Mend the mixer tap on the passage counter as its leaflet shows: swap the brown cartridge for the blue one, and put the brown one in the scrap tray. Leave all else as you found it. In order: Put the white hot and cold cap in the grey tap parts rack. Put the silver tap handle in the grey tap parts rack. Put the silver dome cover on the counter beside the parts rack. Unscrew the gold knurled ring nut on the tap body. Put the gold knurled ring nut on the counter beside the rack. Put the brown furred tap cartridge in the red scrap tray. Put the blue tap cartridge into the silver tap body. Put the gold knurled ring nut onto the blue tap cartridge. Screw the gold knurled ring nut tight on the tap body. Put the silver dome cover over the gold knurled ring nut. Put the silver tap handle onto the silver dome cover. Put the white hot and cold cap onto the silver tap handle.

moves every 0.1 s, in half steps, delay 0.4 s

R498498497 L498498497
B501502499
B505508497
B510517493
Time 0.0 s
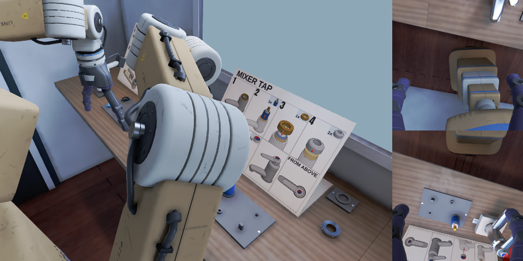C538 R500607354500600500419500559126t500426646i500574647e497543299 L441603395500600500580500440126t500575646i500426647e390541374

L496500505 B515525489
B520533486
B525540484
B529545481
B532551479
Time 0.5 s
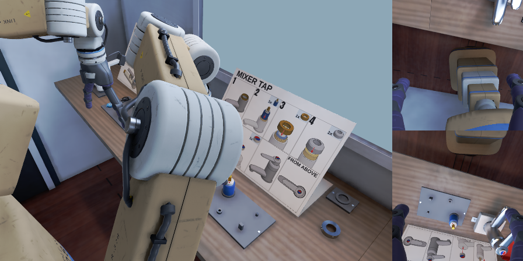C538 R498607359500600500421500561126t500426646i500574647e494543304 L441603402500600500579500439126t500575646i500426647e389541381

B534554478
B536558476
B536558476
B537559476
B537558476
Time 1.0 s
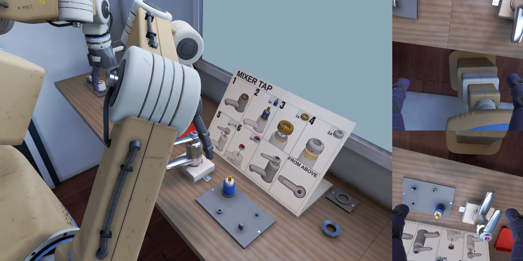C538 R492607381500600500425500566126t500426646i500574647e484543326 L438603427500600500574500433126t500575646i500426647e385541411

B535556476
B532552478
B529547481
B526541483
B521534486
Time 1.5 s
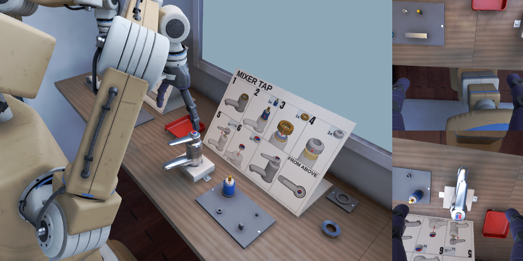C538 R486607408500600500432500573126t500426646i500574647e473543354 L437603459500600499568500427126t500575646i500426647e382541447

B516526489
B512519492
B506510496
hold
hold
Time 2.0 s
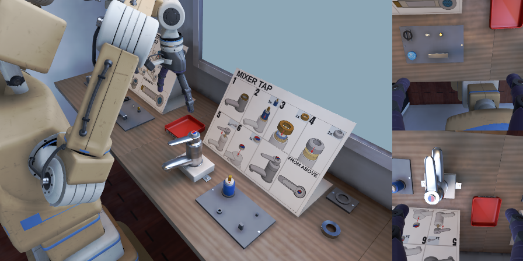C538 R484607426500600500436501577126t500426646i500574647e468542372 L437603480500600499564499423126t500575646i500426647e382541471

hold
hold
hold
hold
hold
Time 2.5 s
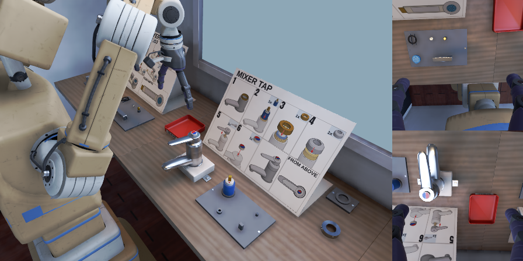C538 R484607428500600500437500577126t500426646i500574647e467542375 L438603482500600500563500422126t500575646i500426647e382541474

E498500
E482502
E453504
E419507
E390510
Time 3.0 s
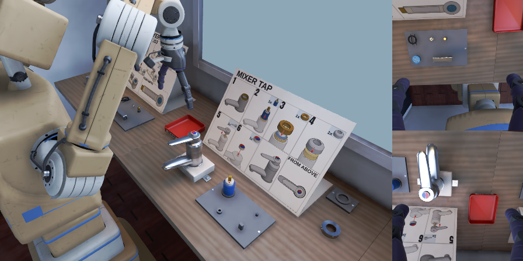C538 R484607428500600500437500577126t500426646i500574647e467543375 L438603482500600500563500422126t500575646i500426647e382541474

E375512
E376511
E395509
E428506
hold
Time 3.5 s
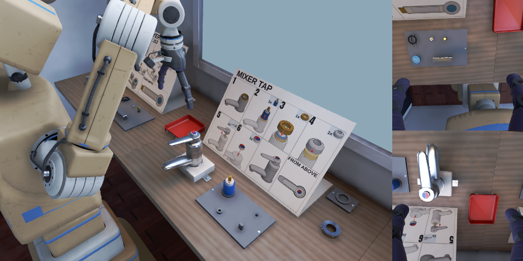C538 R484607428500600500437500577126t500426646i500574647e467543375 L438603482500600500563500422126t500575646i500426647e382541474

hold
hold
hold
hold
hold
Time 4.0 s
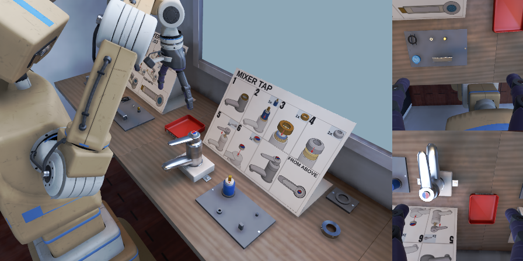C538 R484607428500600500437500577126t500426646i500574647e467543375 L438603482500600500563500422126t500575646i500426647e382541474

R498500498t500501500i500499500
R504504494t500512500i500488500
R512512488
R519520481t500511499i500489499e523502479
R523526477t500507499i500490499
R525526475t500506500i500489500e523502473
R525526475t500505500i500488500
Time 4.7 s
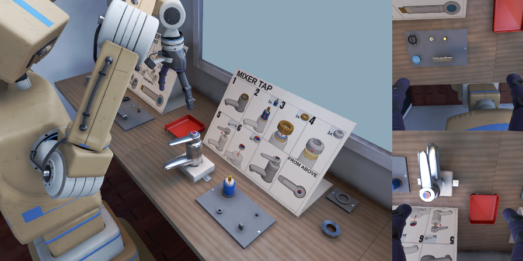C538 R485608427500600500436500577112t500435647i500564647e470543374 L438603482500600500563500422126t500575646i500426647e382541474

R523524475t500506500i500488500
R523526477t500507500i500488500
R525524479t500508500i500488500
R525524479t500508500i500488500
R519520481t500508500i500488500
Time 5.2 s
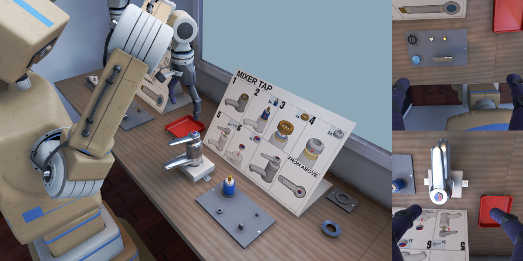C538 R492616421500600500436500577086t500445646i500548647e477544366 L438603482500600500563500422126t500575646i500426647e382541474

R511512486t500508500i500489500
R504504492t500508500i500495500
Rt500511500i500495500
Rt500512500
Rt500503500i500495499
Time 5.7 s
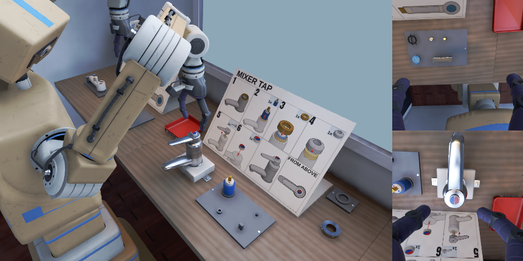C538 R498622416500600500437500577057t500458646i500531647e482547362 L438603482500600500563500422126t500575646i500426647e382541474

Rt500513497i500478493
Rt500504499i500495499
R496496498t500516496i500483494
Rt500498501i500512503
Rt500496502
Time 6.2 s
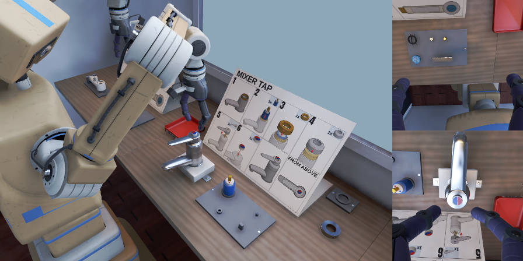C538 R498622416500600500437500577034t500470646i500521645e483547362 L438603482500600500563500422126t500575646i500426647e382541474

R496496500
hold
hold
hold
R498498498
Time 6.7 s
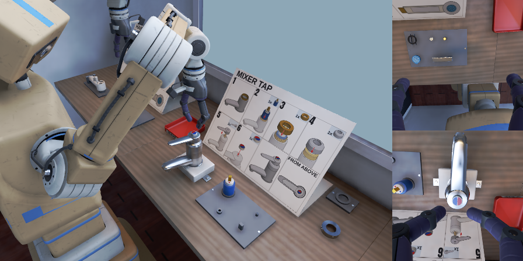C538 R498622416500600500437500577033t500474646i500524646e483547362 L438603482500600500563500422126t500575646i500426647e382541474

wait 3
R498504500
R496512500
R496520500
R498526498
R498526498
R498526500
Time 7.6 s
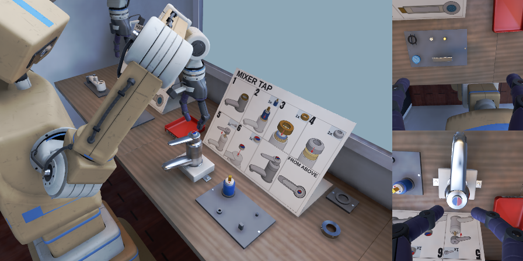C538 R498623416500600500437500577036t500473646i500526646e483547362 L438603482500600500563500422126t500575646i500426647e382541474

R496520500
R496514500
hold
hold
hold
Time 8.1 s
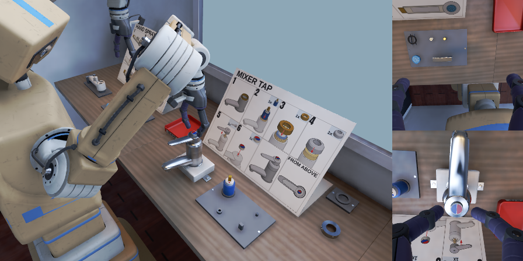C538 R498631416500600500437500577036t500473646i500526646e487551362 L438603482500600500563500422126t500575646i500426647e382541474

R500498498t500505500i500496501
R502498496
Rt500505500i500496500
Rt500505500i500494500
Rt500505500
Rt500505500i500494500
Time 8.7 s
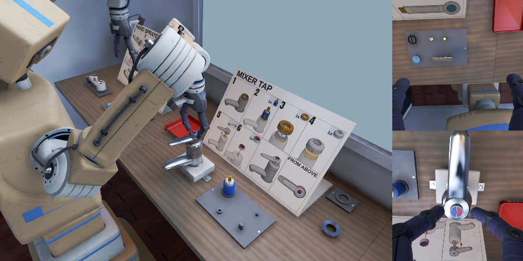C538 R499632416500600500437500577030t500477646i500524647e488551361 L438603482500600500563500422126t500575646i500426647e382541474

Rt500505500i500493499
Rt500501500i500493499
Ri500496499
R496498500t500505498i500493497
Rt500509497i500488496
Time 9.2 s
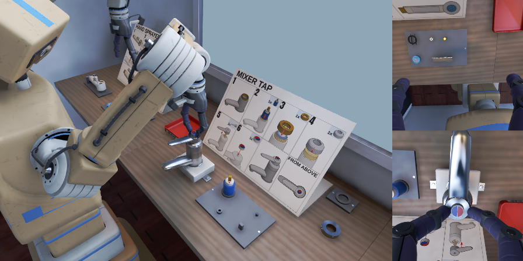C538 R498631416500600500437500577021t500482647i500520648e488551361 L438603482500600500563500422126t500575646i500426647e382541474

Rt500510496i500486495
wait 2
R498496498504500502500t500514494i500480492
R498496498506500504500t500517493i500476490
R498496498506500506500i500475489
R498496498506500506500t500517493
R496496500506500504500
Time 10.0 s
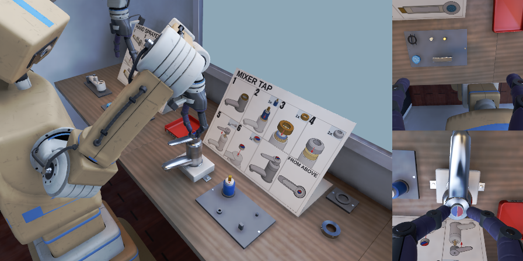C538 R498631416500600500437500577021t500482647i500520647e488551361 L438603482500600500563500422126t500575646i500426647e382541474

hold
Ri500482492
Ri500484493
hold
hold
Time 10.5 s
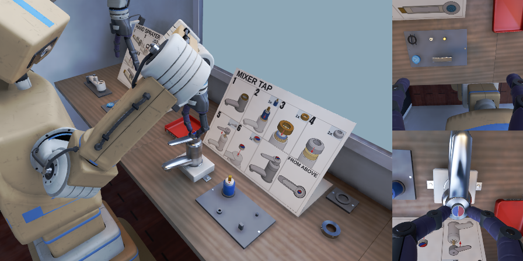C538 R499631416497600505437494577013t500483646i500512644e490552357 L438603482500600500563500422126t500575646i500426647e382541474

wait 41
Rt500514494i500487495
R496496500t500504497i500498499
R496494500498500500500t500494499i500510502
R496490502496500498500t500491500i500514503
R496486502494500494500i500514502
R496480500494500494500i500508501
R496482498494500494500
R496488498
R498494500498500498500
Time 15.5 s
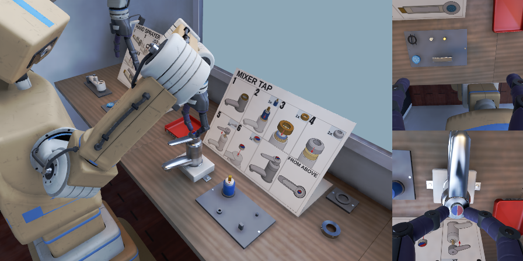C538 R498630416497600504437495577028t500477646i500521646e489551359 L438603482500600500563500422126t500575646i500426647e382541474

R498496500
hold
hold
Rt500497501i500502501
Rt500486503i500514503
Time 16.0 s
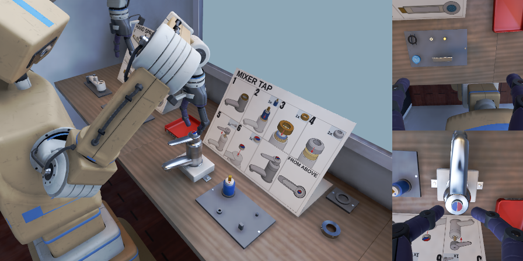C538 R498627416500600500437500577036t500474646i500526647e486550361 L438603482500600500563500422126t500575646i500426647e382541474

Rt500471504i500531504
Rt500459500i500541500
Rt500469497i500535496
Rt500480495
Rt500491497i500509497
hold
Rt500499500
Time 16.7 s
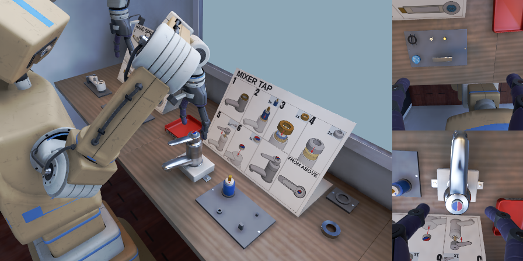C538 R498627416500600500437500577106t500438650i500560650e486549361 L438603482500600500563500422126t500575646i500426647e382541474

hold
Rt500513500i500488500
hold
Rt500511500i500489500
Rt500507499i500489499
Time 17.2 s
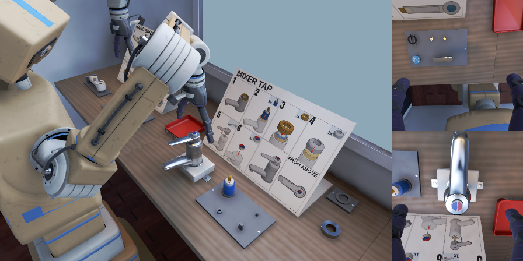C538 R498627416500600500437500577126t500425646i500574647e486549361 L438603482500600500563500422126t500575646i500426647e382541474

Rt500506500i500489500
Rt500506500i500489500
Rt500506500i500488498
Rt500507500i500488495
Rt500508500i500487490
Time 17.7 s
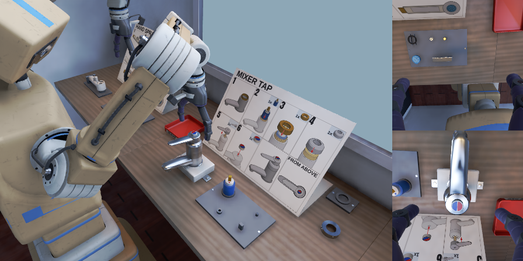C538 R498627416500600500437500577097t500442646i500555647e486549361 L438603482500600500563500422126t500575646i500426647e382541474

Rt500508500i500487486
Rt500508497i500489489
Rt500508493i500490493
Rt500508490i500492498
Rt500512487
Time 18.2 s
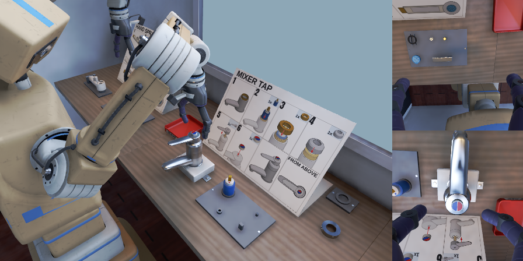C538 R498627416500600500437500577066t500452646i500535637e486549361 L438603482500600500563500422126t500575646i500426647e382541474

Rt500511490
Rt500508494
Rt500505498
Rt500505500
Rt500494503i500498499
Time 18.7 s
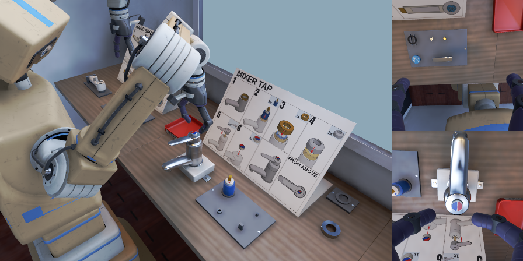C538 R498627416500600500437500577038t500469632i500524631e486549361 L438603482500600500563500422126t500575646i500426647e382541474

Rt500503500i500499500
hold
Ri500501500
hold
hold
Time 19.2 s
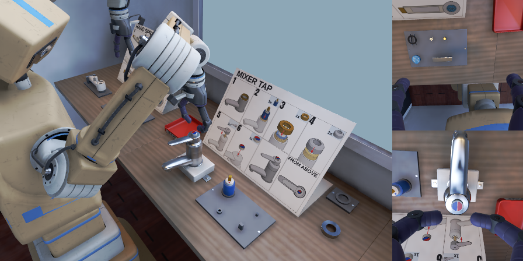C538 R498627416500600500437500577035t500471632i500522630e486549361 L438603482500600500563500422126t500575646i500426647e382541474

R498504498i500498500e498500504
R496510498t500503499i500493498
R496516500t500500499i500498499
R496520502t500504498i500493497
R498522500t500500501i500502501
R496522500
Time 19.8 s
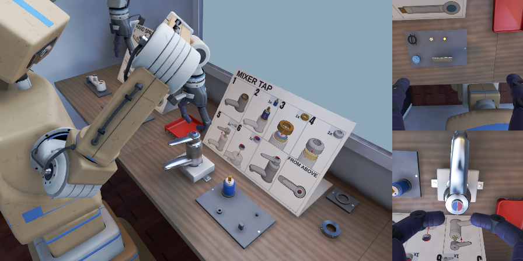C538 R498628416500600500436500577029t500477630i500522630e486549361 L438603482500600500563500422126t500575646i500426647e382541474

R496516500
R496510498i500502501
hold
hold
R498498500
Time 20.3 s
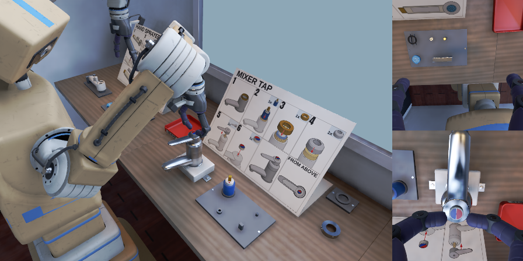C538 R498634416500600500437500577025t500479630i500520630e489552362 L438603482500600500563500422126t500575646i500426647e382541474

hold
Rt500506500i500495500
R498498498
R500498496i500495500
R500498498t500498500i500495500
Ri500495500
Rt500499499i500498499
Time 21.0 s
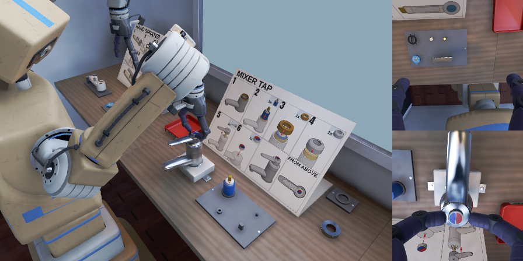C538 R498635416500600500437500577021t500481630i500519630e489553362 L438603482500600500563500422126t500575646i500426647e382541474

Rt500503498i500496497
Rt500505497i500494496
Rt500504498
Rt500505499i500492497
Rt500506498i500490495
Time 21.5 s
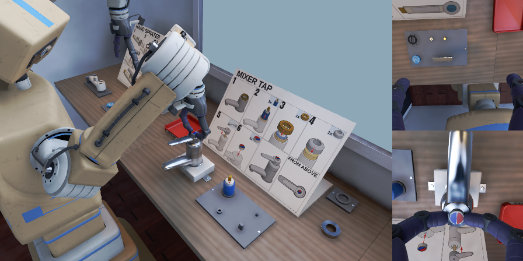C538 R498635416500600500436500577015t500482629i500514630e489553362 L438603482500600500563500422126t500575646i500426647e382541474

hold
R498496498t500506498i500489495
R498492498
R498488498t500506497i500488494
R498486498
R498484498
R496482498
R496480500
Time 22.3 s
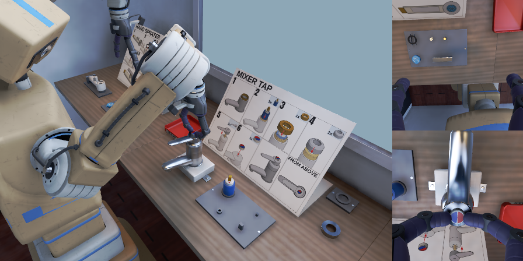C538 R498635416500600500437500577013t500485630i500514631e489552361 L438603482500600500563500422126t500575646i500426647e382541474

R496480500
R498486500
hold
hold
R505496486
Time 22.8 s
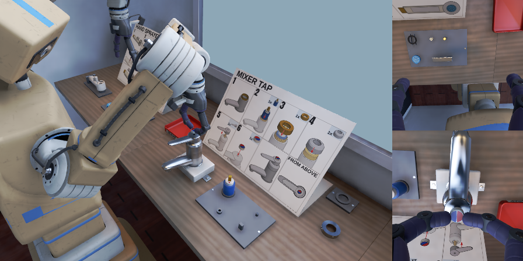C538 R498630416501600500437500577013t500484630i500513631e487551361 L438603482500600500563500422126t500575646i500426647e382541474

R515492473i500490495
R523492461
R526492451t500506497i500491495
R524500445e508498458
R522508445
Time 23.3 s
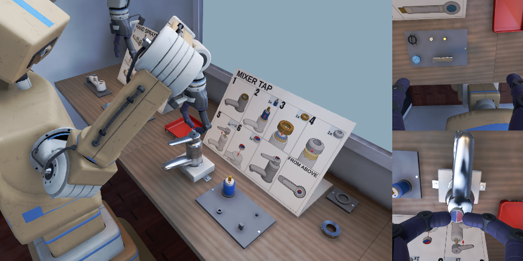C538 R500629413500600500436500577013t500484630i500513631e488550359 L438603482500600500563500422126t500575646i500426647e382541474

R520516445
R516520443
R516522441
R514522443
R514524441
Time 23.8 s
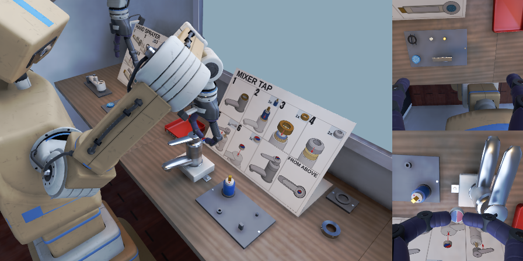C538 R507631400500600500436500577013t500484630i500513631e491551347 L438603482500600500563500422126t500575646i500426647e382541474

R512524442
R512524442t500505497e504518456
R512524448
R512530452
R510536456
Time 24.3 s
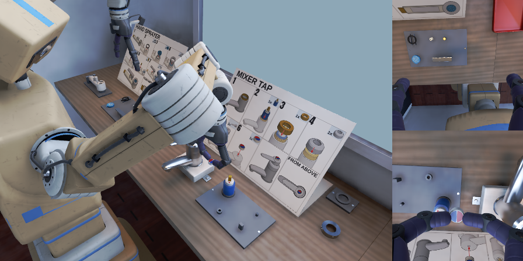C538 R511638384500600500437500577013t500484630i500513631e494557332 L438603482500600500563500422126t500575646i500426647e382541474

R507544468e521542477
R505550480
R503556486
R502556490
R502546494e518540497
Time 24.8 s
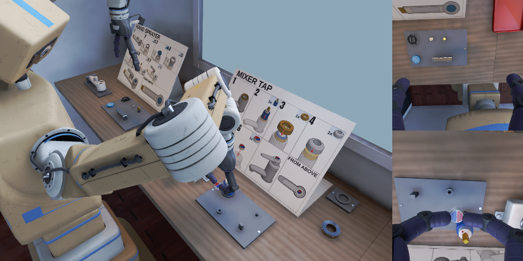C538 R515648372500600500436500577013t500484630i500513631e497564322 L438603482500600500563500422126t500575646i500426647e382541474

R502532496
R500514498
hold
hold
hold
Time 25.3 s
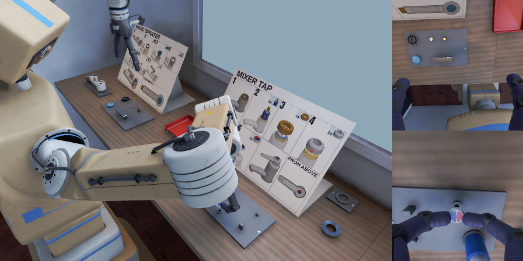C538 R516662369500600500436500577013t500484630i500513631e501574321 L438603482500600500563500422126t500575646i500426647e382541474

hold
R498500502
hold
R496502502
R496502502
R496504500
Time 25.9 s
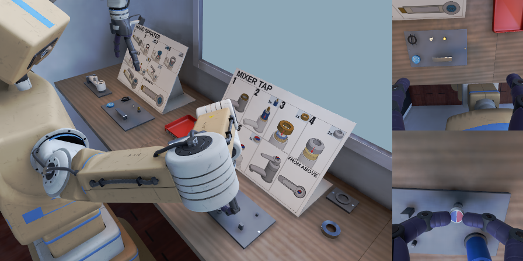C538 R517662369500600500437500577013t500484630i500513631e501574321 L438603482500600500563500422126t500575646i500426647e382541474

R496504500
R496502500
R498500502
hold
hold
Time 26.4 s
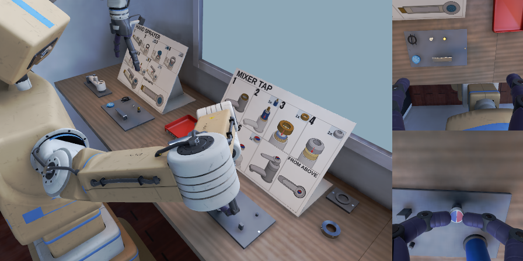C538 R516664370500600500437500577013t500484630i500513631e502575321 L438603482500600500563500422126t500575646i500426647e382541474

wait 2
R496498500
R496500500
R498502500
R498504498
R496502498
R496502500
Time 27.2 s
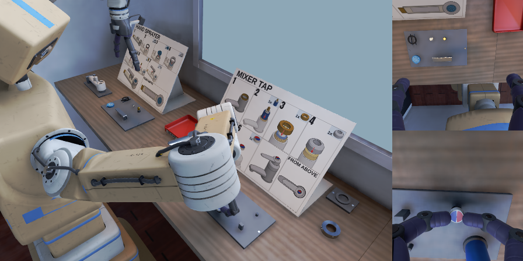C538 R516665370500600500437500577013t500484630i500513631e502575322 L438603482500600500563500422126t500575646i500426647e382541474

hold
R496498500i500492496
hold
hold
R496500500
